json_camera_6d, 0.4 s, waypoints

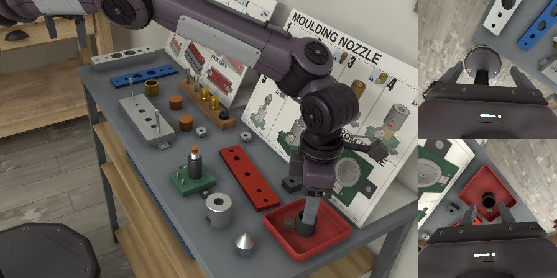R 181 120 745, 0 80 60, -17 60 -79, 52. L -401 -285 1167, -1 80 60, 85 33 -42, 110. Base. Camera 611, 1 -80 -60
{"right": {"position": [0.181, 0.120, 0.745], "rotation": [0.986, 0.102, -0.134, -0.169, 0.596, -0.785], "gripper": 0.052}, "left": {"position": [-0.401, -0.285, 1.167], "rotation": [0.531, -0.506, 0.680, 0.847, 0.329, -0.417], "gripper": 0.110}, "base": [0.000, 0.000, 0.000]}

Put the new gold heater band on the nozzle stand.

{"right": {"position": [0.108, 0.023, 0.761], "rotation": [0.954, 0.186, -0.234, -0.299, 0.576, -0.761], "gripper": 0.052}, "left": {"position": [-0.401, -0.285, 1.167], "rotation": [0.531, -0.507, 0.679, 0.847, 0.328, -0.418], "gripper": 0.110}, "base": [0.000, 0.000, 0.000]}
